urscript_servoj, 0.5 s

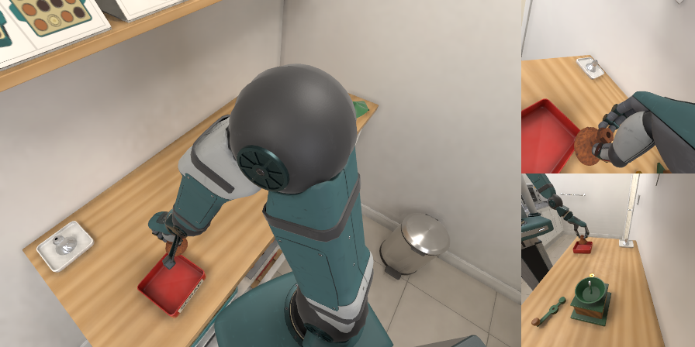R joints -38 12 143 -13 -1, 370 261 151, 1 0 -100, 78 62 1, 21, tips 15 26 124, 24 62 126, 7 63 125. Torso joints 737. Camera 10 145 803, 58 -23 -78, -37 -93 0
servoj([-0.6632, 0.2090, 2.5000, -0.2210, -0.0139])
rq_move(198)
set_thumb([0.015, 0.026, 0.124])
set_index([0.024, 0.062, 0.126])
set_middle([0.007, 0.063, 0.125])
set_torso([0.737])

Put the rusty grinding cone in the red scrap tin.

servoj([-0.8469, 0.3623, 2.5134, -0.3830, -0.0016])
rq_move(239)
set_thumb([0.017, 0.050, 0.116])
set_index([0.022, 0.050, 0.121])
set_middle([0.006, 0.052, 0.120])
